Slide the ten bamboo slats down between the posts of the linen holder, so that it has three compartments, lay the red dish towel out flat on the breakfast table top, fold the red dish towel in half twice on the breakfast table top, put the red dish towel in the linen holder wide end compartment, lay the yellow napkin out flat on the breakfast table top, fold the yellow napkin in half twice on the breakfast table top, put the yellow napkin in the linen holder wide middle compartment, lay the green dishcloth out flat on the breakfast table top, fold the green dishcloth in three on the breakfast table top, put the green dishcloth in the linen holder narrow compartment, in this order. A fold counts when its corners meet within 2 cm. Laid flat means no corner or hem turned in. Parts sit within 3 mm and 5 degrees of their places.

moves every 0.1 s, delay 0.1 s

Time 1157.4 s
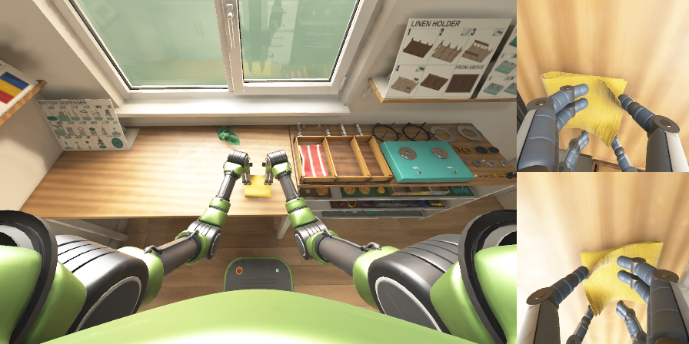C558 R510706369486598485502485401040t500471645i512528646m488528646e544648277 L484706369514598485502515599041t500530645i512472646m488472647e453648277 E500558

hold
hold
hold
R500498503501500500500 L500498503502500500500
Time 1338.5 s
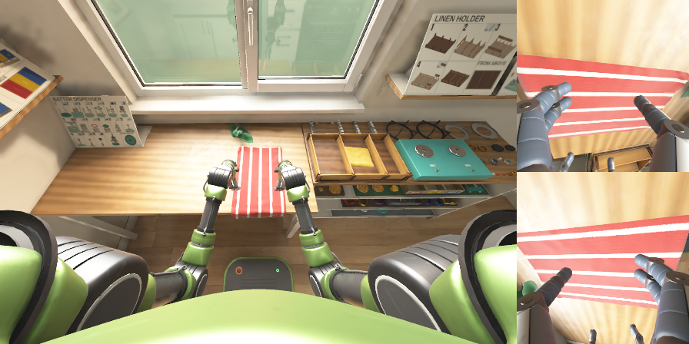C558 R523687356485596523494522403090t500446646i512553647m488553647e554654245 L470687357515596523495478597090t500554646i512448647m488448647e443654245 E500558

R502510432510502500500 L500509435510499500500
R503509441509501500500 L500508442509499500500
R503507453507500500500 L500506453507499500500
R502504471505500500500 L500503470
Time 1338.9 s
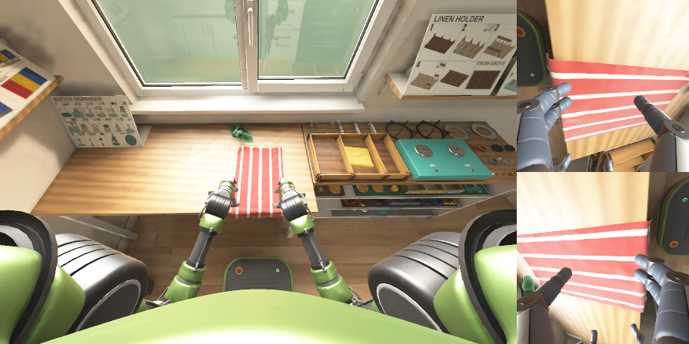C558 R523690336486593534492533406090t500446646i512553647m488553647e564651222 L470690338514593534494467594090t500554646i512448647m488447647e435651221 E500558

hold
R500501495
hold
hold
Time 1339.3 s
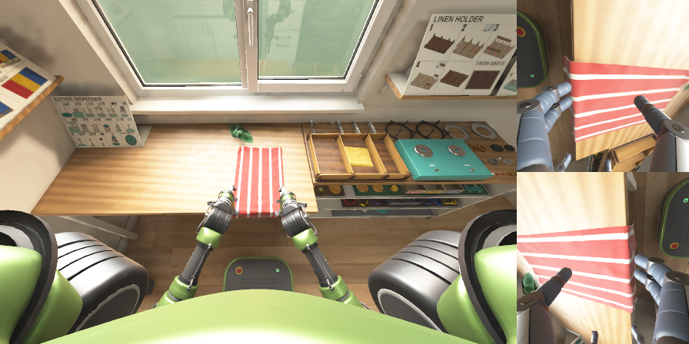C558 R524691329486591538492537408090t500446646i512553647m488553647e570648215 L470691330514592537493463593090t500554646i512448647m488447647e430648214 E500558

hold
hold
hold
R500500501 L500501500
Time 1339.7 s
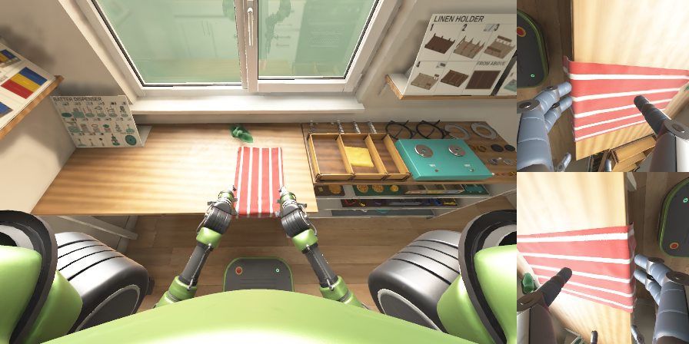C558 R524691329486591538492537407090t500446646i512553647m488553647e570648215 L470691330514592537493463593090t500554646i512448647m488447647e430648214 E500558

R500501501
hold
L500500500
hold
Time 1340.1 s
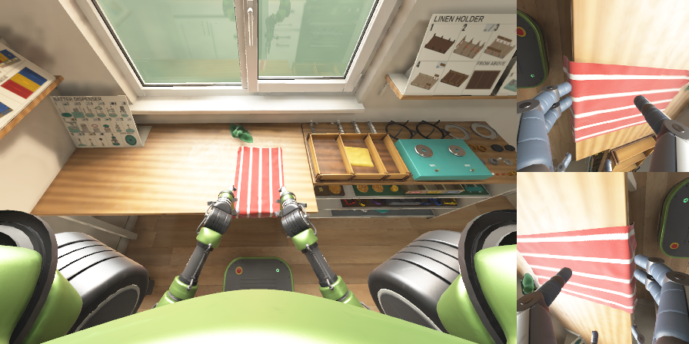C558 R524691329486592538492537407090t500446646i512553647m488553647e570648215 L470691330514592537493463593090t500554646i512448647m488447647e430648214 E500558

hold
Lt500499502i500509501m500509501
Lt500506500
Lt500512497i500509500m500509500
Lt500512498i500508500m500509500
Lt500510498i500508500m500508500
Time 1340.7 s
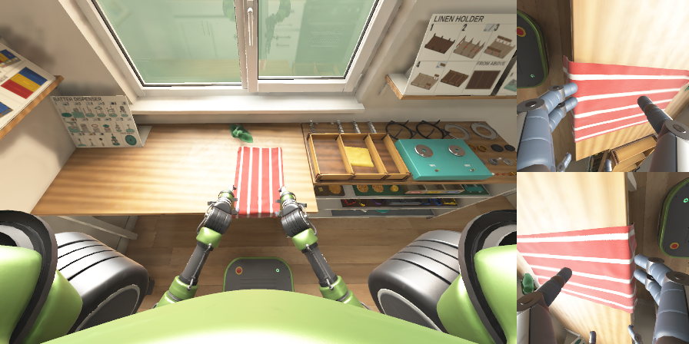C558 R524691329486592538492537407090t500446646i512553647m488553647e570648215 L470691330514592537493463593088t500562645i512457647m488457647e430648214 E500558

Lt500507499i500508500m500508500
Lt500507498i500508499m500508499
Lt500506499i500507500m500507500
Lt500505499i500506500m500507500
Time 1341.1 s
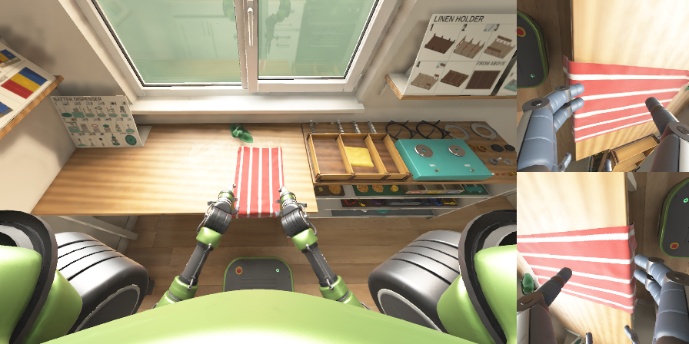C558 R524691329486592538492537407090t500446646i512553647m488553647e570648215 L470691330514592537493463593089t500572643i512466647m488466647e430648214 E500558

Lt500505499i500506500m500506500
Lt500505499i500506500m500506500
Lt500505499i500506500m500506500
Lt500505498i500506499m500506499
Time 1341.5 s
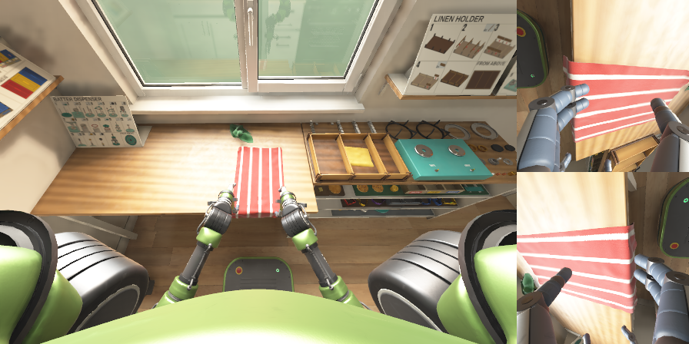C558 R524691329486592538492537407090t500446646i512553647m488553647e570648215 L470691330514592537493463593088t500579642i512473647m488474647e430648214 E500558

Lt500506497
Rt500494502i500482499m500481500 Lt500506498
Rt500487500i500479500m500480500 Lt500504498m500501500
Rt500481496i500481500m500481500 Lt500504498i500501500
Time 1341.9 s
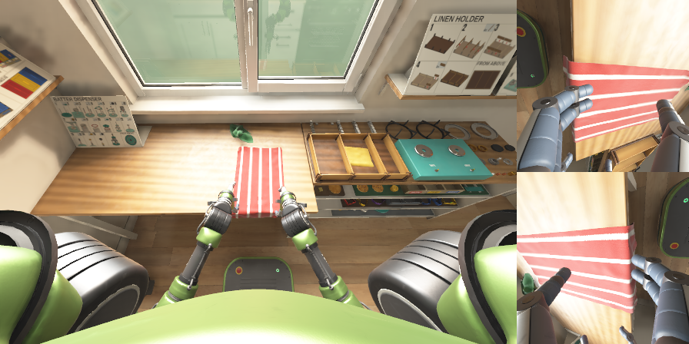C558 R524691329486592538492537407085t500442647i512544647m488544647e570648215 L470691330514592537493463593091t500586639i512478646m488478646e430648214 E500558

Rt500479494i500484500m500484500 Lt500505497
Rt500483495i500487500m500486500 Lt500504498
Rt500487496 Lt500503498
Rt500488495 Lt500503498
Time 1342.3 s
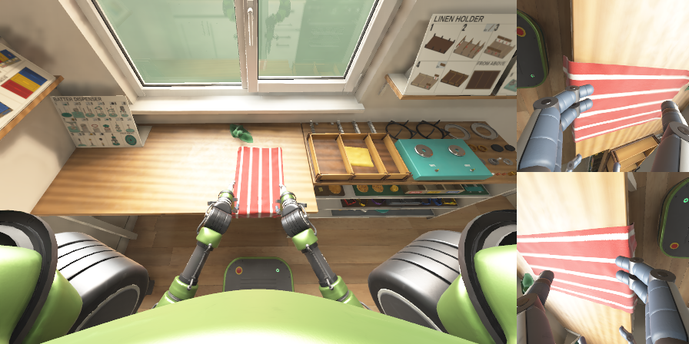C558 R524691329486592538492537407088t500419641i512524647m488524647e570648215 L470691330514592537493463593095t500591637i512479646m488479647e430648214 E500558

Rt500488494 Lt500503498
Rt500490494 Lt500502499
Lt500502499
Rt500497498 Lt500502499
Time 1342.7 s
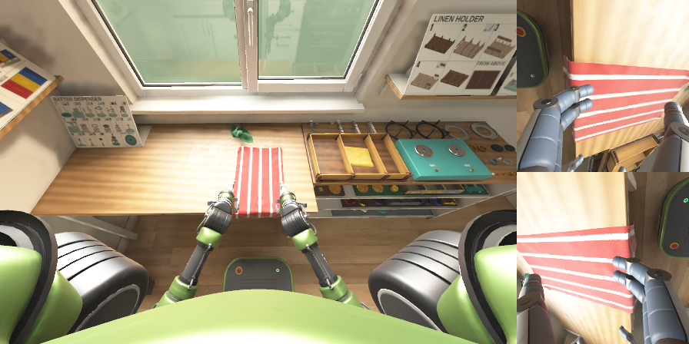C558 R524691329486592538492537407099t500406635i512522647m488521647e570648215 L470691330514592537493463593098t500594635i512479646m488479647e430648214 E500558

Lt500503498
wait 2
R499504489501500500500 L500506489502500500500
R499509478504501500500 L500512477504499500500
R498519462507501500500 L500522460507499500500
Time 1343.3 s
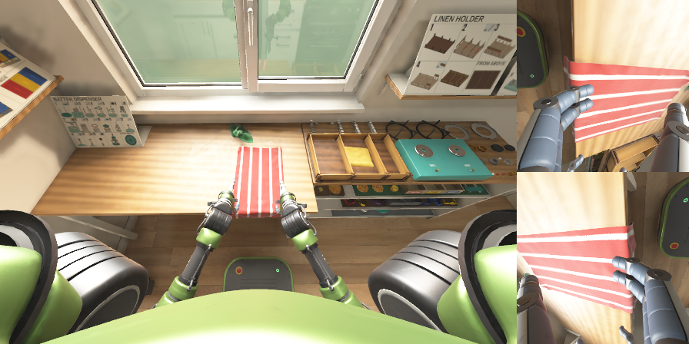C558 R524692328486591538492537408101t500403633i512522647m488521647e570648215 L470692329514591538493463593101t500597632i512479646m488479647e430648213 E500558

R498527452509502499500 L500527450509498500500
R499533452511502499500 L500531450511499500500
R500535460512501500500 L500532459512499500500
R500536475512501500500 L500533475512499500500
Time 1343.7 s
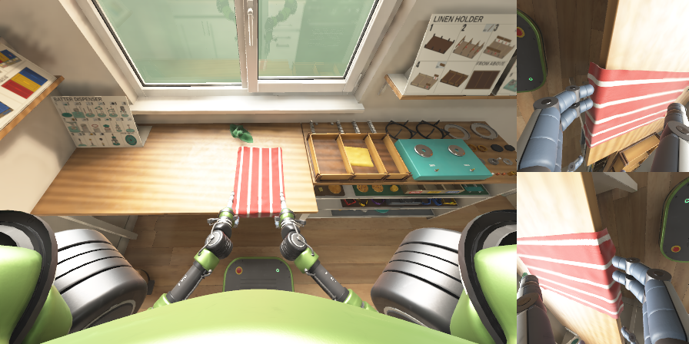C558 R523700315489588547490546412101t500403633i512522647m488521647e584642212 L470700315512588546491454589101t500597632i512479646m488479647e416642207 E500558

R499536488510501501500 L500533488511499500500
R499535495509501501500 L500534496509499499500
R500535498508501500500 L500534497508499499500
R501535498507501500500 L500534497507499500500
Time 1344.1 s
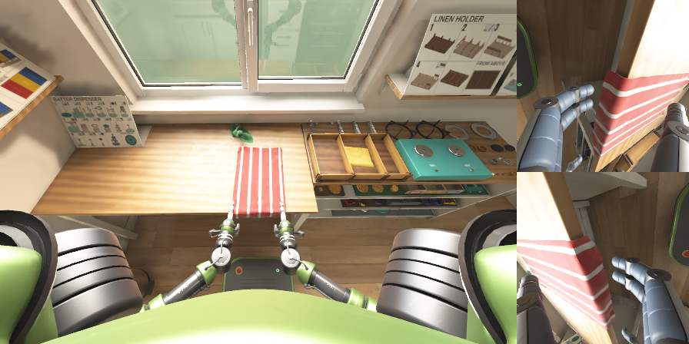C558 R523711310488582557489556418101t500403633i512522647m488521647e593641218 L470711310512582556490444583101t500597632i512479646m488479647e406640212 E500558

R501535501506501500500 L500534499506499500500
R501534508 L501534506
R501532515 L501534513
R502527518 L501529517
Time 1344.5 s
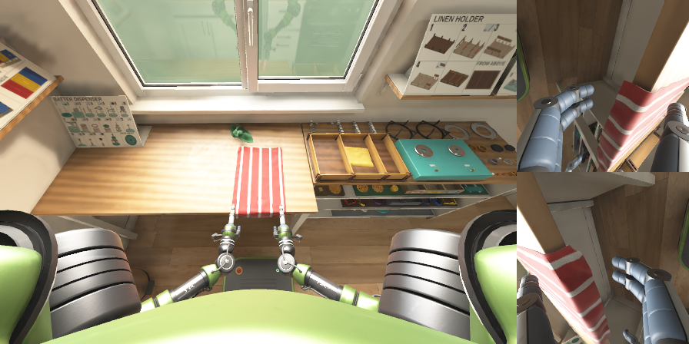C558 R524722311489578562488561421101t500403633i512522647m488521647e591644223 L470722311512578561490439579101t500597632i512479646m488479647e407643218 E500558

R502521517 L501523517
R502513511 L501514512
R501508506
hold
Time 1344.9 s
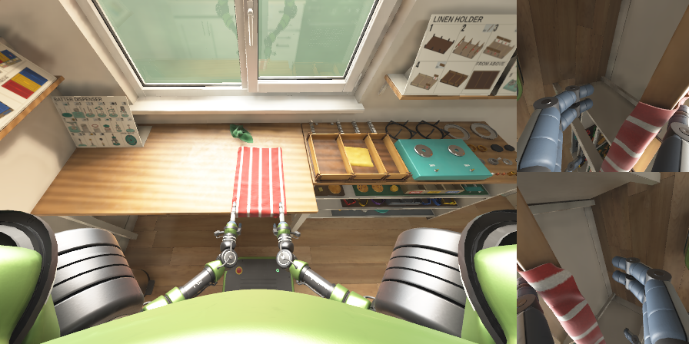C558 R524728316489577563488562422107t500397628i512522647m488521647e583647223 L471728317511577563489438578107t500602628i512479646m488479647e415646219 E500558

Rt500507506
Rt500506506
hold
hold
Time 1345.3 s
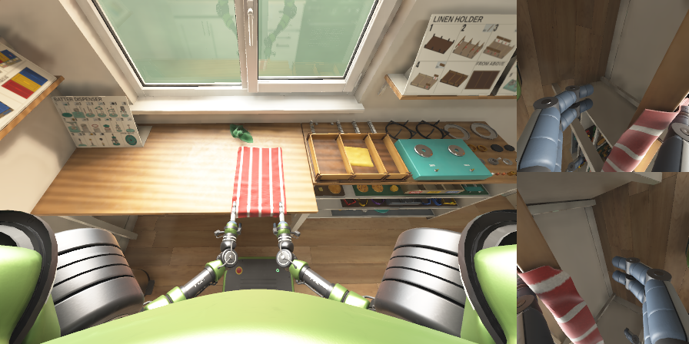C558 R524728317489576564488563423107t500397627i512522647m488521647e582647223 L471728317511577563489438578108t500603627i512479646m488479647e416646219 E500558

hold
Rt500506505
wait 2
R500502499 L499502500
R500501499 L499501500
R500501497 L499501498
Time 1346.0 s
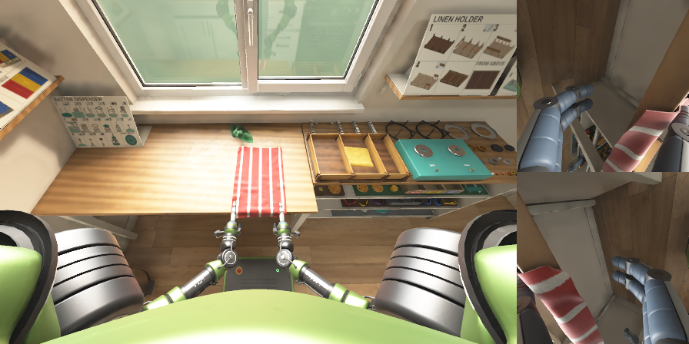C558 R524728317489577563488562423107t500397627i512522647m488521647e582647223 L471728317511577563489438577108t500603627i512479646m488479647e416646219 E500558

R499501495 L499501496
R499501492 L499501492
R499501489 L499501489
R500502487 L499502487
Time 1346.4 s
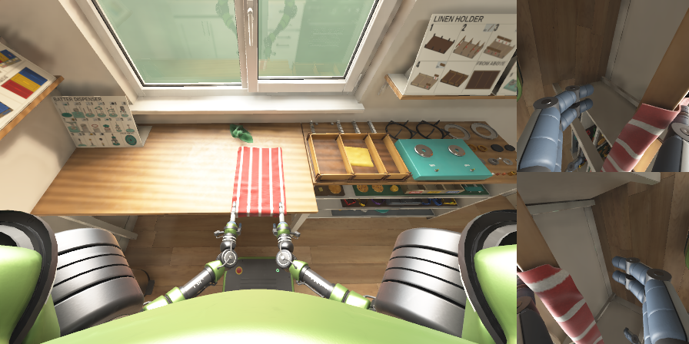C558 R524728315489577563488562422107t500397627i512522647m488521647e583647223 L470728316511577563489438578107t500603627i512479646m488479647e415646219 E500558

R501502487 L499502487
R501501490 L499502490
R500499493 L500500493
R500495496 L500496496
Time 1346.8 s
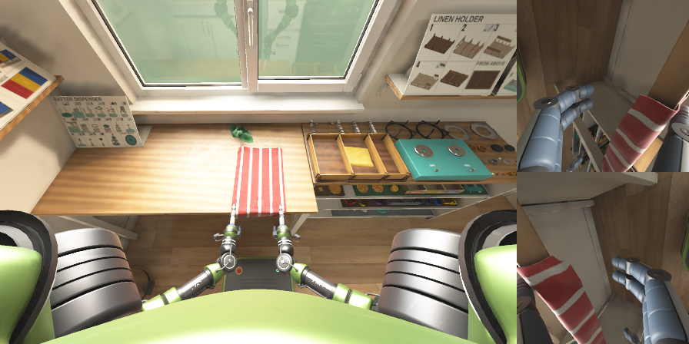C558 R524728312489577563489562422107t500397627i512522647m488521647e586646225 L470728312511577562490438578107t500603627i512479646m488479647e411645220 E500558

R500492497 L500492498
R501491498 L500490499
R501491498 L500490499
hold
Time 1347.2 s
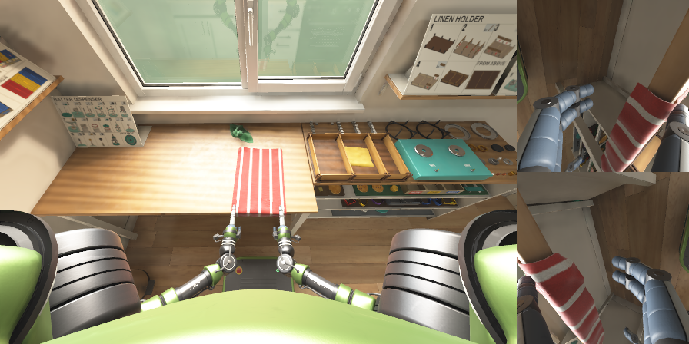C558 R524727311489577562488561422104t500401630i512522647m488521647e588645225 L470727311511578562489439578104t500600630i512479646m488479647e410644220 E500558

hold
hold
L500499500
hold
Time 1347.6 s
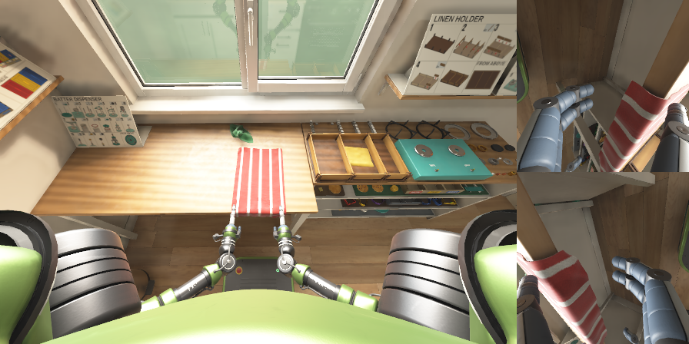C558 R524725311489578562488561421101t500403632i512522647m488521647e589645224 L470725311511578561489439579102t500597632i512479646m488479647e409644219 E500558

hold
hold
hold
hold
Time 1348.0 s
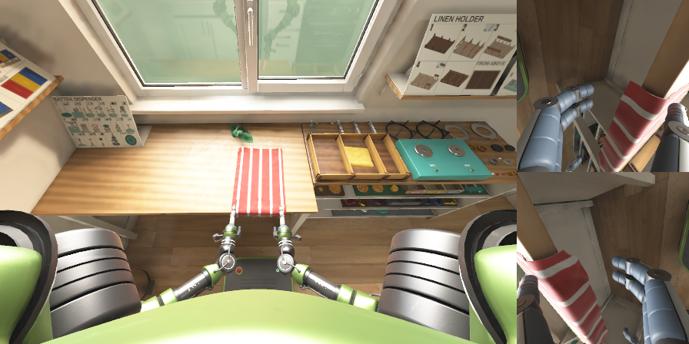C558 R524725311489578562488561421101t500403632i512522647m488521647e589645224 L470724311511578561489440579102t500597632i512479646m488479647e409644219 E500558

hold
hold
hold
hold
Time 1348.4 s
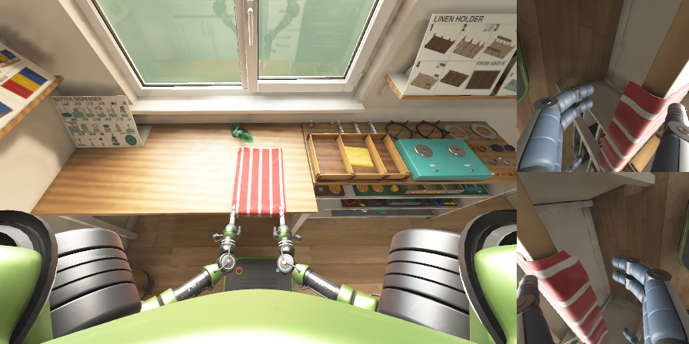C558 R524725311489578562488561421101t500403632i512522647m488521647e589645224 L470724311511578561489440579102t500597632i512479646m488479647e409644219 E500558

hold
hold
R499499506 L500499506501500500500
R499498513501500500500 L500499513
R500498521502500500500 L501499521502500500500
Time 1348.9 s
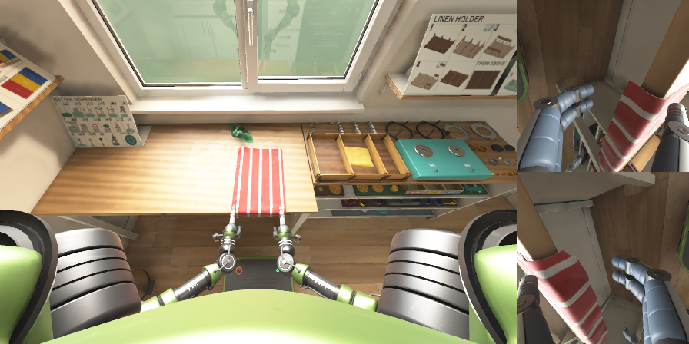C558 R524725311489578562488561421101t500403632i512522647m488521647e589645224 L470724312511578562489439579102t500597632i512479646m488479647e409644219 E500558

R500498526503500500500 L501499527503500500500
R500498530503500500500 L501500531
R500497533503501500500 L500500533503499500500
R500497534 L500499533
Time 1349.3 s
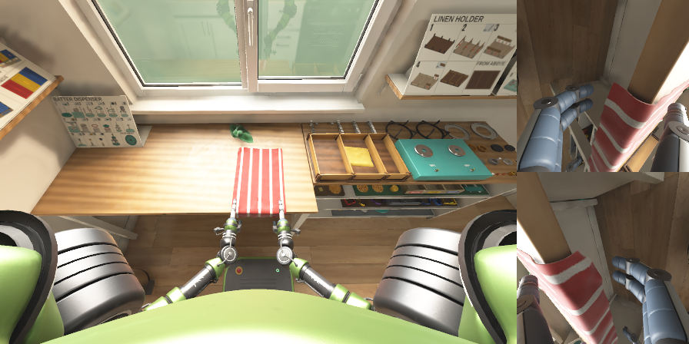C558 R524724320489576564488563423101t500403632i512522647m488521647e582647221 L471724320511576564489437577102t500597632i512479646m488479647e417646217 E500558

R500498531502501500500 L500498531502499500500
R500497522 L500496522
R500495512 L499494513
R500493504 L499492504501500500500
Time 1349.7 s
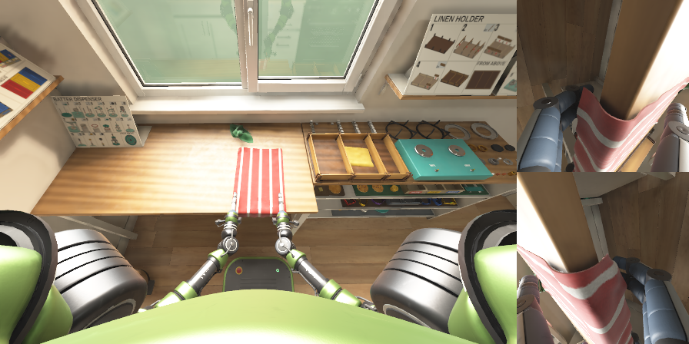C558 R524723329489575565488564424101t500403632i512522647m488521647e574649221 L471724329511575565489436576102t500597632i512479646m488479647e425649218 E500558

R500491500 L499491499
R501492497 L500492495
R501493495 L500493493
R501495491 L500494489
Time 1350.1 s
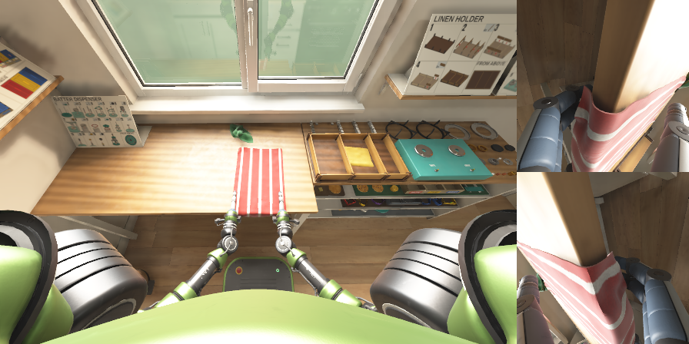C558 R524721329490575566488564424101t500403632i512522647m488521647e574649221 L470721329511575566489435575102t500597632i512479646m488479647e425648218 E500558

R501494487 L499494486
R501491484499499500500 L500491483499500500500
R501487483498499500500 L500488482498501500500
R500483485497499500500 L499484484497501500500
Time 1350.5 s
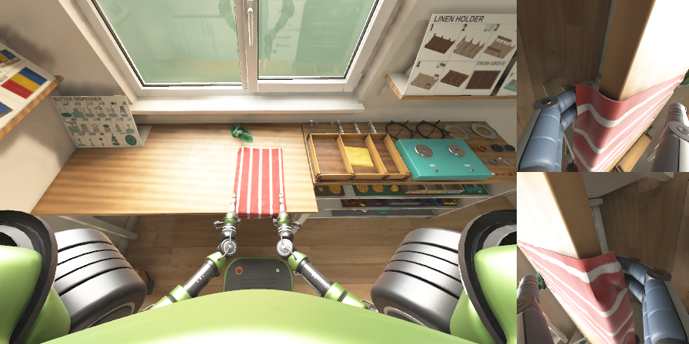C558 R524719325489575565488564424101t500403632i512522647m488521647e577647219 L470719325511575565489436576102t500597632i512479646m488479647e421647216 E500558

R500482487496500500500 L499482488496501500500
R499480491496500500500 L499480491495501500500
R499479494495499500500 L501480495495501500500
R499480497496499500500 L500481497496501500500
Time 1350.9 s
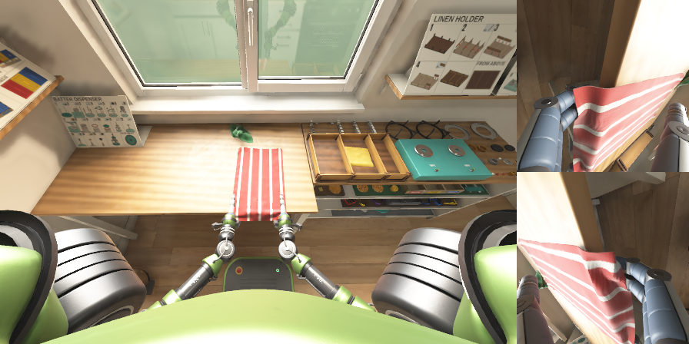C558 R524713321489578562488561422101t500403632i512522647m488521647e582645217 L470713321512578562490439579102t500597632i512479646m488479647e417644213 E500558

R500482498497499500500 L500482499497501500500
R500485499498499500500 L500485500497500500500
R500488499498500500500 L500487500
R500492501498500500500 L501491501498500500500
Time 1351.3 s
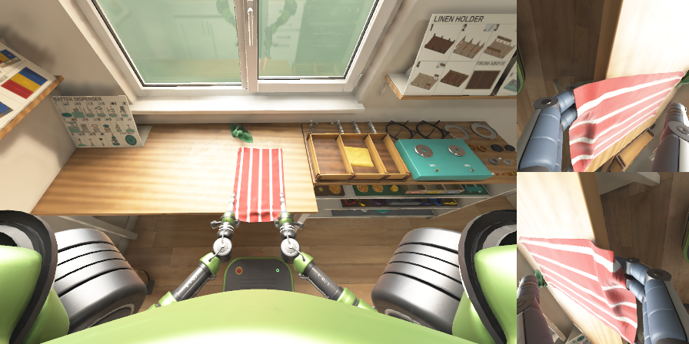C558 R524708321488580559489558419101t500403632i512522647m488521647e584644214 L470708321512580559490442581102t500597632i512479646m488479647e416643210 E500558

R500495501 L500494502
hold
R500499501
hold
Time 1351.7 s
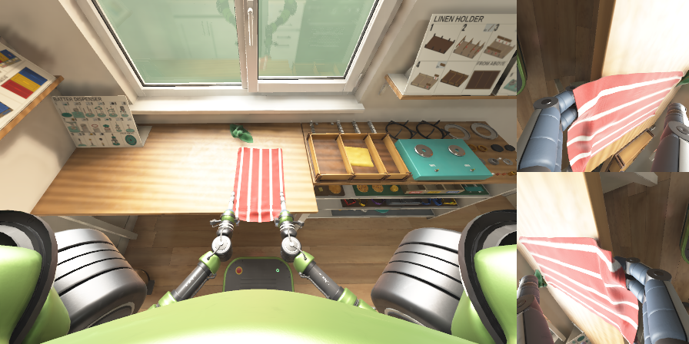C558 R524706321489581558489557418101t500403632i512522647m488521647e583644214 L470706321512581558490443582101t500597632i512479646m488479647e416643210 E500558

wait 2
Lt500497502i500502500m500502500
Lt500489507
Lt500492505
Lt500489507
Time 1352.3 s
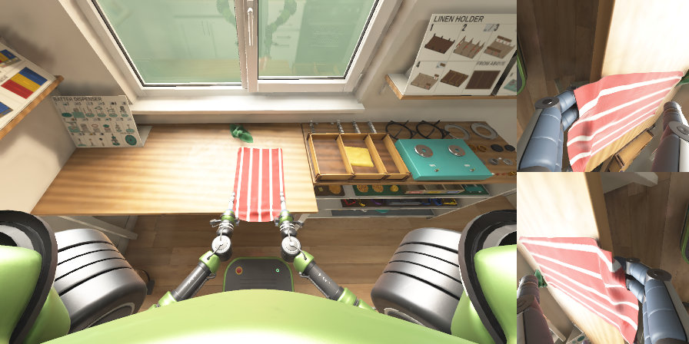C558 R524706321489581558489557418101t500403632i512522647m488521647e583644214 L470706321512581558490443582094t500591637i512480646m488480647e416643210 E500558

Lt500489506
Lt500489506
Lt500488505
Lt500488505
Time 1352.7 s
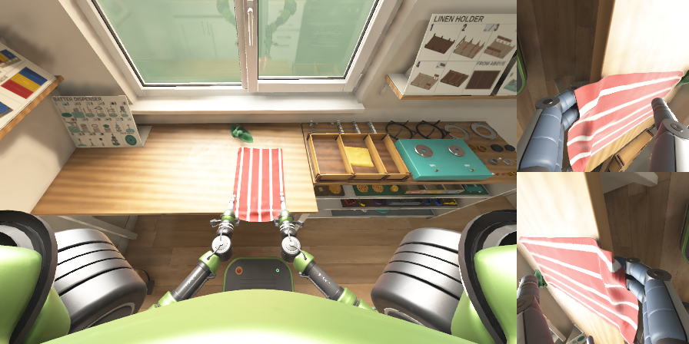C558 R524706321489581558489557418101t500403632i512522647m488521647e583644214 L470706321512581558490443582081t500578644i512481646m488480646e416643210 E500558

Lt500488504
Lt500488503
Lt500488503
Lt500488502
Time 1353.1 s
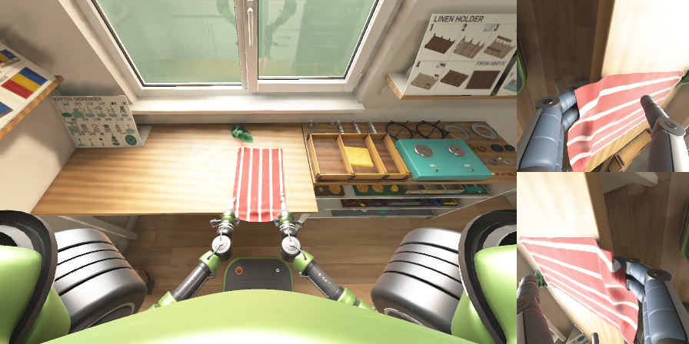C558 R524706321489581558489557418101t500403632i512522647m488521647e583644214 L470706321512581558490443582066t500563649i512481646m488480646e416643210 E500558

Lt500488502
Lt500488501
Rt500518512i500498500m500499500 Lt500488501
Rt500518511 Lt500488500
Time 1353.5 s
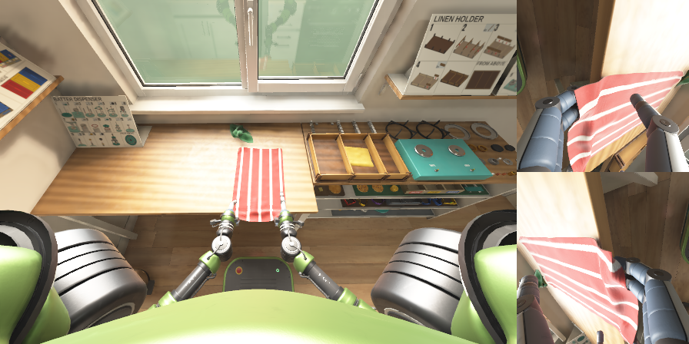C558 R524706321489581558489557418101t500403633i512521647m488521647e583644214 L470706321512581558490443582051t500548651i512481646m488480646e416643210 E500558

Rt500523512 Lt500488500
Rt500532511m500499500 Lt500488499
Rt500533509 Lt500488499
Rt500533505 Lt500488498
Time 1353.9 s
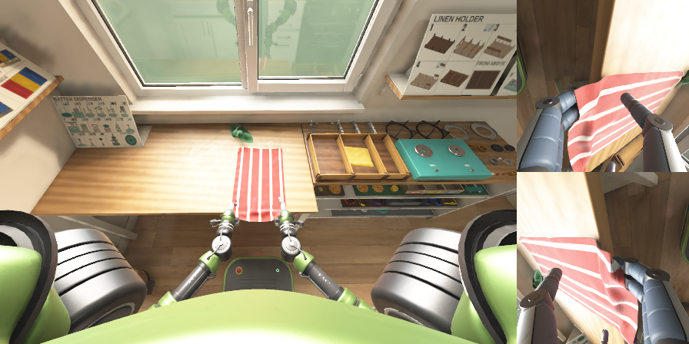C558 R524706321489581558489557418066t500437649i512520647m488520647e583644214 L470706321512581558490443582036t500533651i512481646m488480646e416643210 E500558

Rt500533501 Lt500488498
Rt500533497 Lt500488497
Rt500530494 Lt500488497
Rt500522493 Lt500489496
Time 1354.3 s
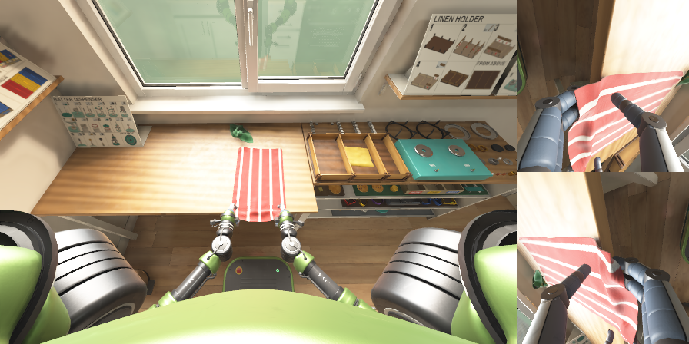C558 R524706321489581558489557418024t500478651i512520647m488520647e583644214 L470706321512581558490443582021t500519648i512481646m488480646e416643210 E500558

Rt500515492 Lt500489496
Lt500489496
Rt500504497 Lt500492497
Lt500495498
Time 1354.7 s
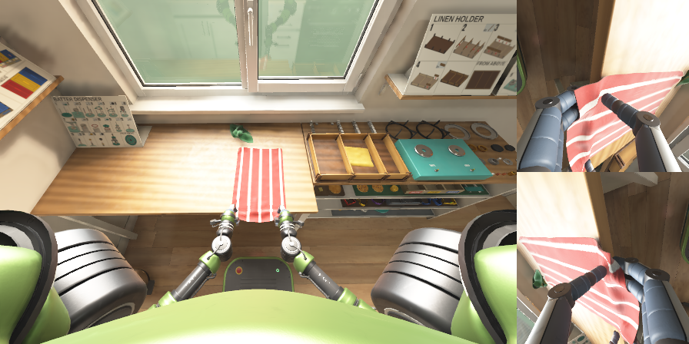C558 R524706321489581558489557418005t500497642i512520647m488520647e583644214 L470706321512581558490443582007t500505643i512481646m488480646e416643210 E500558

hold
Rt500497503i500495500m500496500 Lt500502503i500503500m500504500
R499500498t500498503i500494500m500495500 L501500498t500502503i500504500m500505500
R498500496t500500503i500494500m500495500 L501500496t500500502i500504500m500505500
R498500494t500503501i500494500m500495500 L502500494t500497501i500504500m500505500
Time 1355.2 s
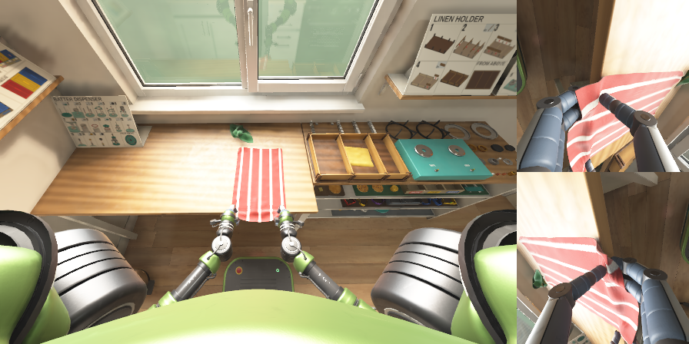C558 R524706321489581558489557418004t500496644i512516647m488517647e583644214 L470706321512581558490443582004t500504645i512483646m488483647e416643210 E500558

R498499493i500494500m500495500 L501500493i500504500m500505500
R499499494i500494500m500495500 Li500504500m500505500
Ri500494500m500494500 L500500496i500505500m500506500
R500500498499500500500i500493499m500494499 Li500506499m500507499
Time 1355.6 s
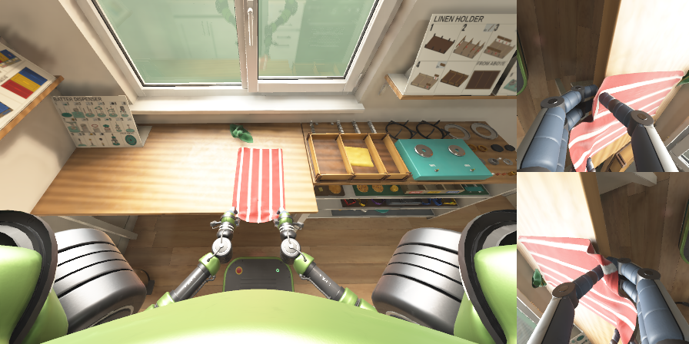C558 R523706319489581558489557418000t500497646i512511648m488512647e585643215 L471706319512581558490443582000t500503646i512485647m488486648e414642210 E500558

Ri500492498m500493499 L500500499499500500500i500507499m500508499
R501497501496500500500i500491498m500493499 L500497502496500500500i500507499m500509498
R501493504494499500500i500496498m500493499 L501492505493501500500i500507499m500509498
R500486509491499500500m500492499 L501484508491501500500i500508499m500505498
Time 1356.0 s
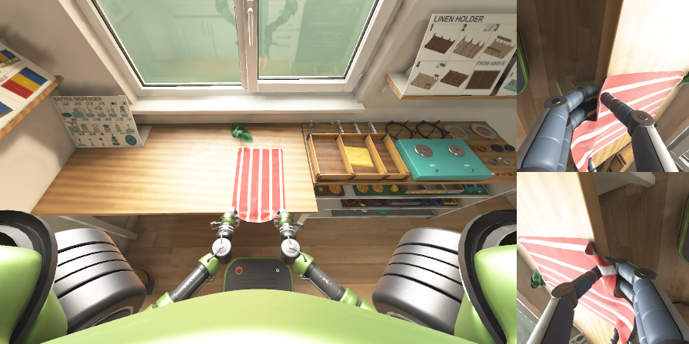C558 R523706319489582557489556418000t500495647i512508648m488509648e585643214 L471706319512582557490444582000t500505647i512487648m488489649e414642210 E500558

R500481513491498500500t500509496i500492497m500493497 L501479510491502500500i500504498m500506498
R499479514492498501500t500519489i500483492m500485492 L501478511492501500500t500491496i500507497m500509497
R499480512494498501500t500529481i500475487m500477487 L501481510494501500500t500487494i500510495m500512495
R499486507t500532478i500473485m500474485 L500487506496501500500t500485492i500513495m500514494
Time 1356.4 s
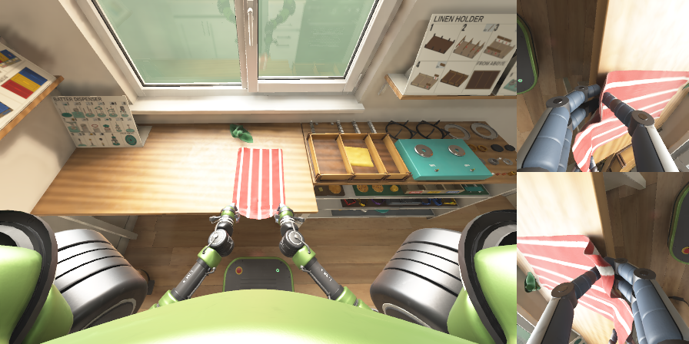C558 R523701322488587549490548413000t500495647i512507648m488507648e580644212 L471701322513587549491452587000t500506647i512488648m488490649e419643209 E500558

R500492503m500475486
Rt500530479 L500497501
hold
hold
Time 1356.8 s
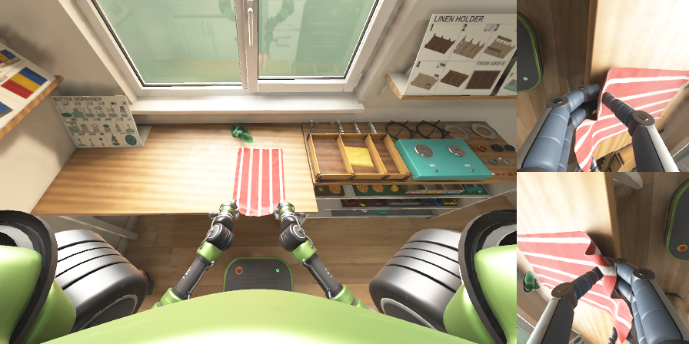C558 R523698323487588546491545411000t500497646i512506647m488506647e577645212 L471698323513588545492455589000t500506647i512488648m488490649e421644209 E500558

hold
hold
R500500500
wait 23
R501495504498500499500 L500495504498500500500
R501489510496500499500 L500489510496500500500
R500480520493500499500 L500479520493501501500
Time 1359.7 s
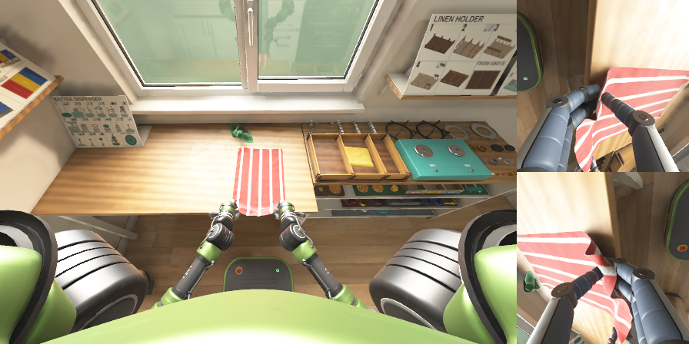C558 R523698324487588546491545411000t500497646i512505647m488506647e577645212 L471698323513588545492456589000t500506647i512488648m488490649e422644209 E500558

R499472528490499498500 L500471528490501502500
R500466534488498498500 L502465534488502502500
R500461538487497498500 L504462538487503503500
R501458540486497498500 L503460540487503503500
